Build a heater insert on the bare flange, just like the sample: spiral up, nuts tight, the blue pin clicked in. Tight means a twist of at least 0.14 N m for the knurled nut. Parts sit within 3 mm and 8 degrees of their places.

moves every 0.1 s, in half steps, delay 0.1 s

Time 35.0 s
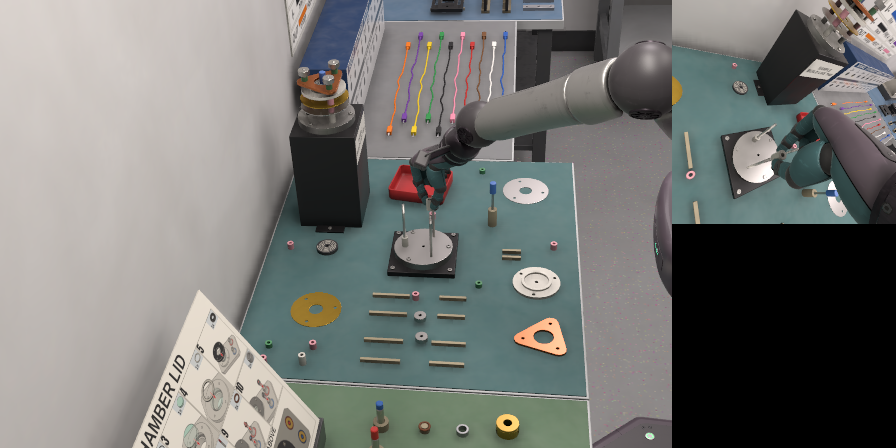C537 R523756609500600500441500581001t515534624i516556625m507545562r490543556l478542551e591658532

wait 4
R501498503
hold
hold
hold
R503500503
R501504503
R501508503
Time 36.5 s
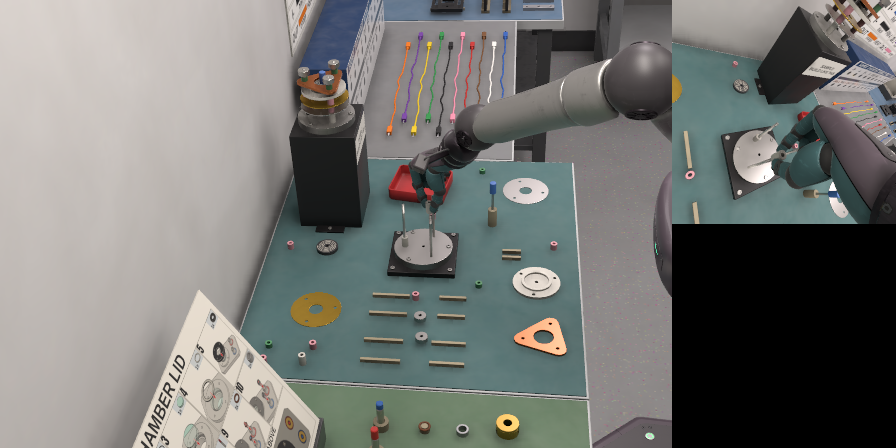C537 R523758609500600500441500581001t515534624i516556625m507545562r490543556l478542551e589659533

R502502501
R504504501
hold
R504504501
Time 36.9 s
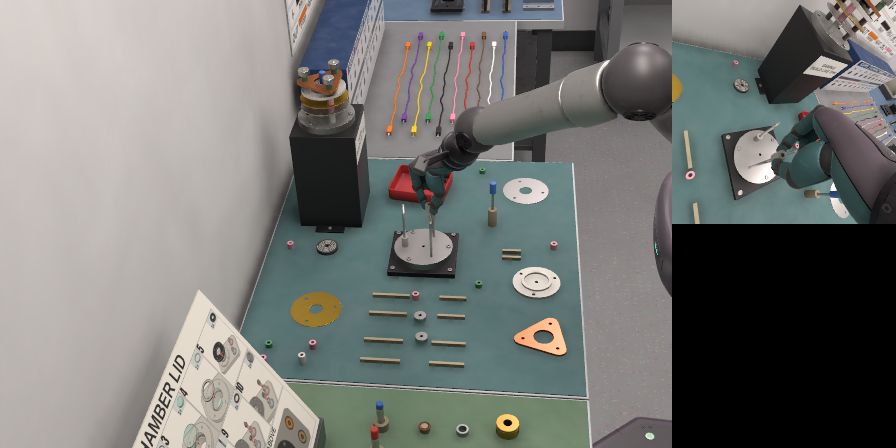C537 R523759609500600500441500581001t515534624i516556625m507545562r490543556l478542551e589659533

hold
R502504501
hold
R504504501
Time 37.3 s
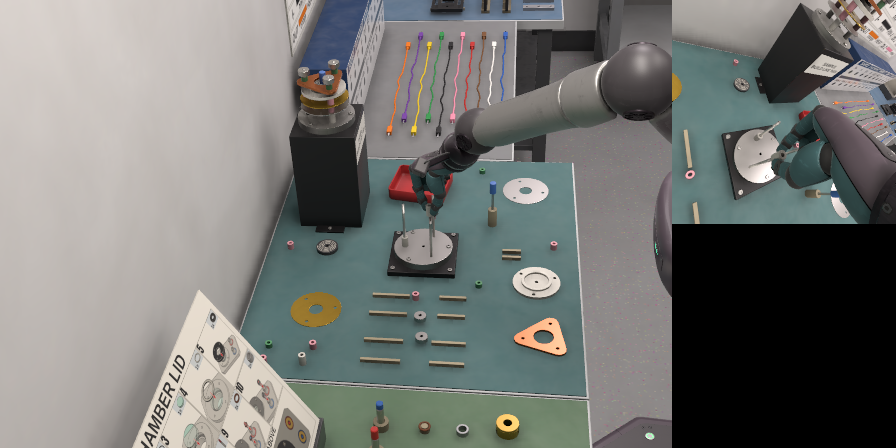C537 R523760609500600500441500581001t515534624i516556625m507545562r490543556l478542551e589659533

R504508501
R504512501
R504498501
hold
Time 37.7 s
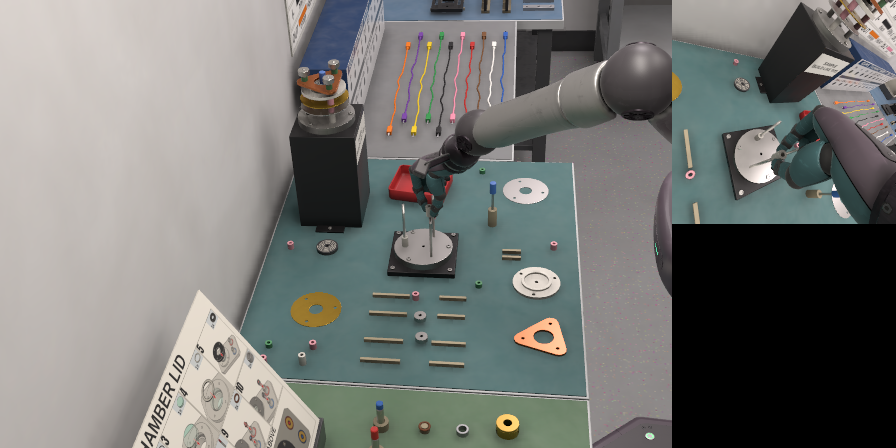C537 R523761609500600500441500581001t516534624i516556625m507545562r490543556l478542551e588659533

hold
R502496501
hold
hold
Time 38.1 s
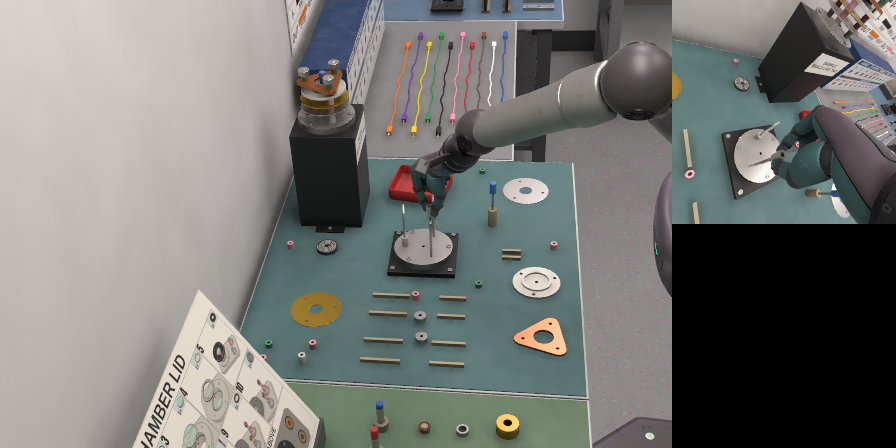C537 R523760609500600500441500581001t516534624i516556625m507545562r490543556l478542551e589659533

hold
R503498503
R505498504
R505500504
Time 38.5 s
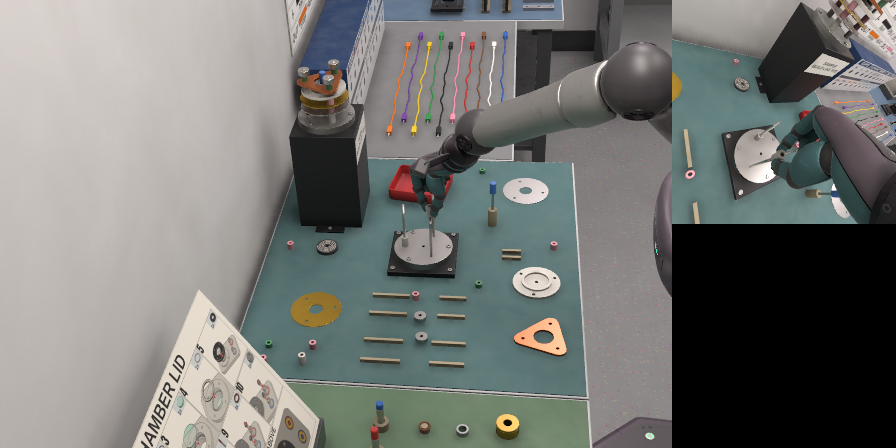C537 R523760609500600500441500581001t516534624i516556625m507545562r490543556l478542551e589659533

R505500504
R505500504
hold
R503502503
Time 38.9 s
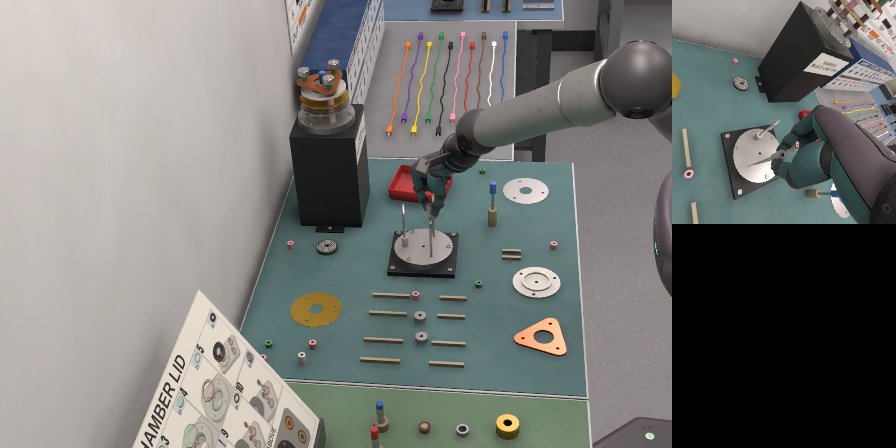C537 R523760610500600500441500581001t516534624i516556625m507545562r490543556l478542551e589658534

hold
R504502501
R504502501
hold
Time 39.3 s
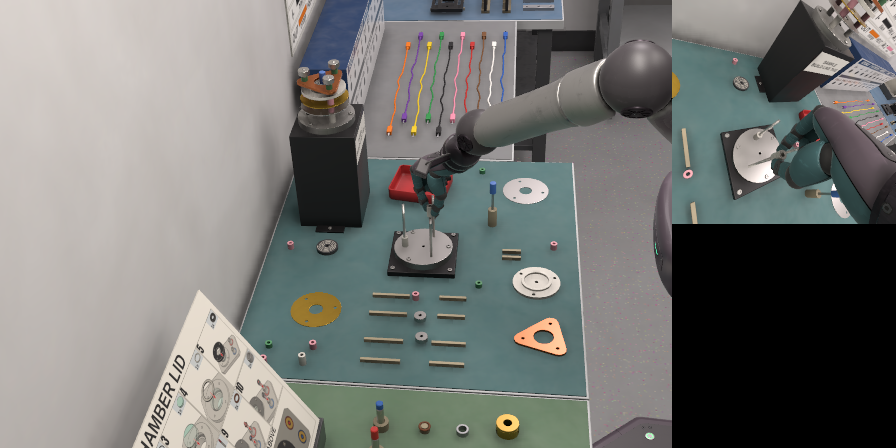C537 R523761610500600500441500581001t516534624i516556625m507545562r490543556l478542551e588658534

hold
hold
Rt500514496i502486495
R502500501
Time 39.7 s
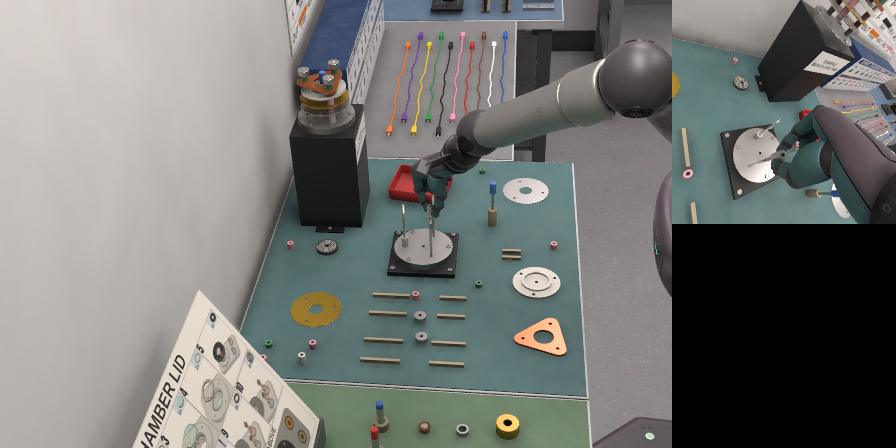C537 R523761610500600500441500581001t516534624i516556625m507545562r490543556l478542551e588658534

R502502501
R502504501
R504506501
R504506501
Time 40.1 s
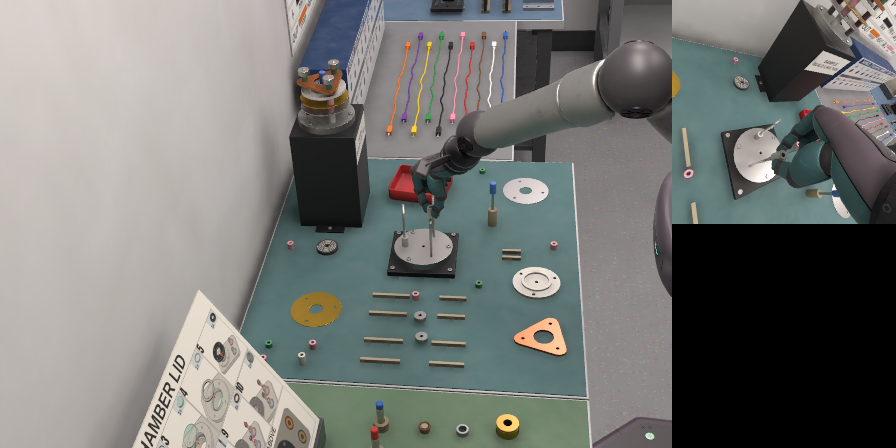C537 R523761610500600500441500581001t515535624i516556626m507545562r490543556l478542551e588659534

R504506501
R504508501
R504510501
R503512503
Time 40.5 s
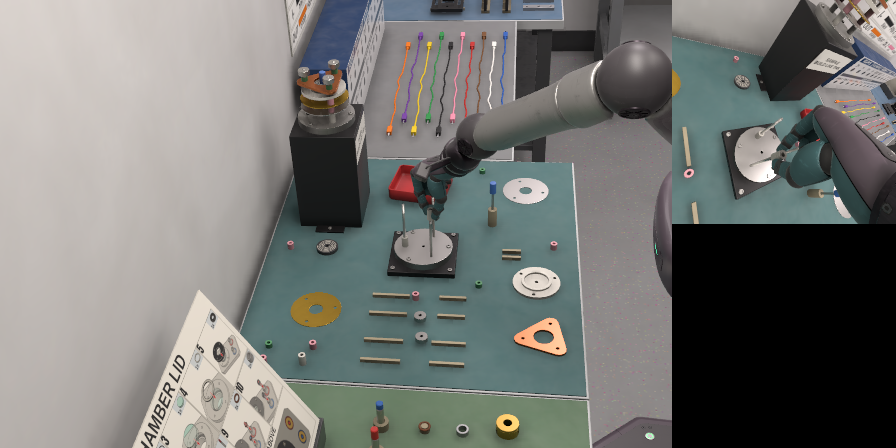C537 R523763610500600500441500581001t515535624i516556626m507545562r490543556l478542551e587659535

R503512503
R504512501
R504512501
R504512501
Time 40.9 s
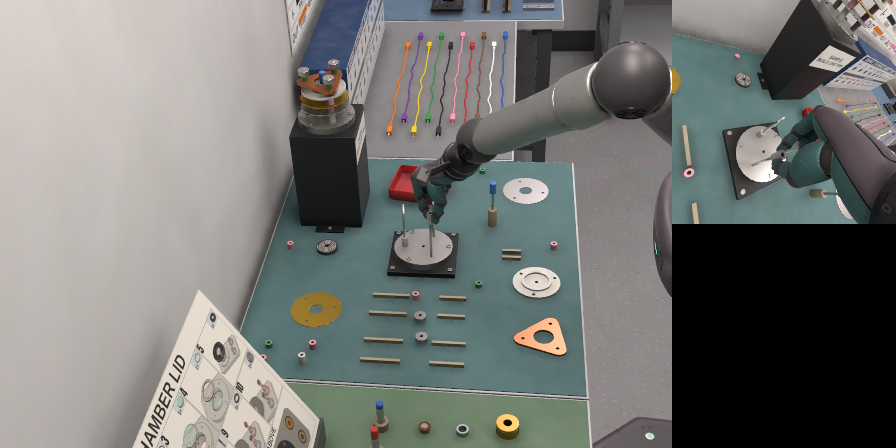C537 R523765610500600500441500581001t515535624i516556626m507545562r490543556l478542551e586659535

R504498501
hold
hold
hold
